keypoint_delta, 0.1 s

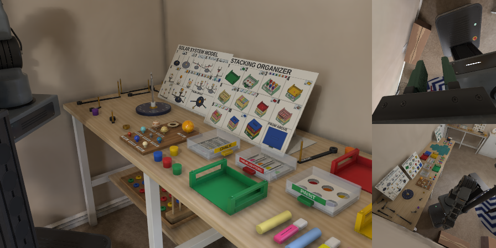R -785 295 1343, 1 100 0, 95 0 -31, 30. Base. Camera 1285, -1 37 93, 100 2 0

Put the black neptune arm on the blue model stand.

R501500501500501500500501500 B512500481
